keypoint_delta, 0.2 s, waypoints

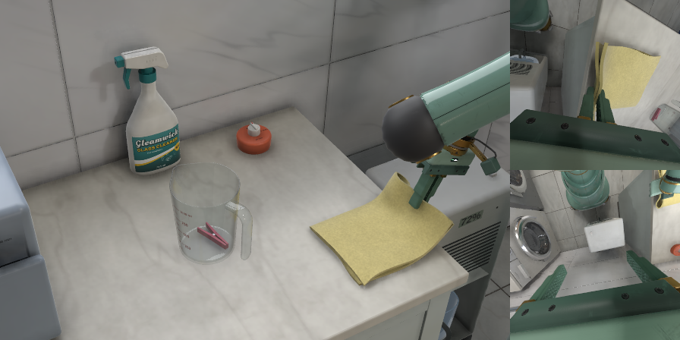R 551 545 1288, 0 100 0, -87 0 -49, 110. L 316 899 1019, -33 93 -18, -81 -38 -45, 7. Camera 1750, 1 63 78, 100 -1 0

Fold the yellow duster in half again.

L491487495506504502515505506
